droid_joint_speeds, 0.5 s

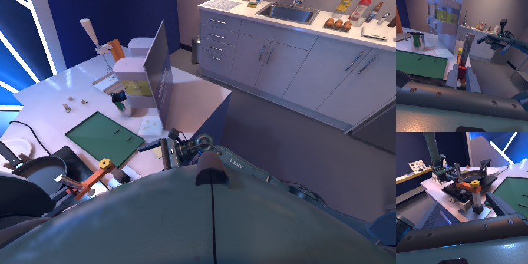R joints 24 8 -59 92 -84 52 -72, 278 193 194, -32 93 -17, 95 33 0, 108. L joints 22 97 -118 105 -125 -81 -11, 180 400 174, 83 -54 -14, -54 -84 0, 18. Torso joints 493. Base. Head 4 54. Camera 102 5 631, 59 4 -81, 7 -100 0

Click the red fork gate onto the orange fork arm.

[0.00, -0.01, 0.00, -0.01, 0.00, 0.00, 0.00, 0.02, -0.01, -0.08, -0.01, -0.07, 0.03, -0.03, -0.01, 1.00, 0.000, 0.000, 0.000, 0.000, 0.00, 0.00]
